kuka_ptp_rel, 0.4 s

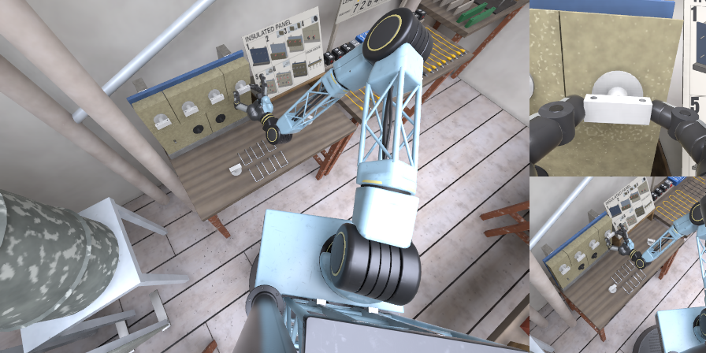R joints 6 69 36 118 -27 -74 59, 738 406 280, 76 64 -2, 64 -76 1, 53, tips 0 -40 175, 30 95 177, 0 37 178, -30 94 176. Torso joints 638. Base. Camera 0 212 1016, 41 6 -91, 14 -99 0

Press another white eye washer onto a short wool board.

PTP_REL {A1 -0.34, A2 0.18, A3 0.16, A4 -0.98, A5 0.23, A6 0.67, A7 0.14}
GRIP(38.9)
